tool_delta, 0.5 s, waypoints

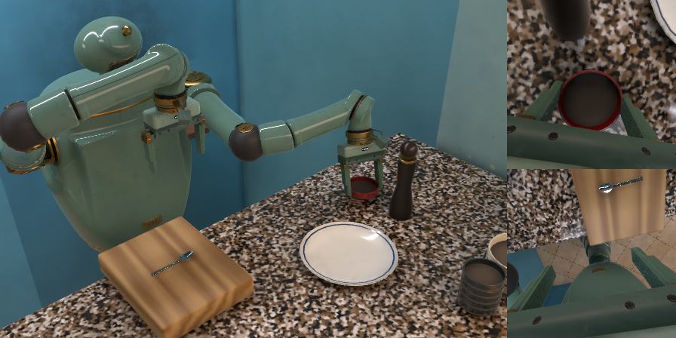R -182 615 1039, 0 100 0, -78 0 -63, 110. L 263 819 1206, 10 95 -29, -95 0 -32, 79. Camera 851, -1 53 85, 100 3 0

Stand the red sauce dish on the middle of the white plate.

R500500500 L508500477500500500490
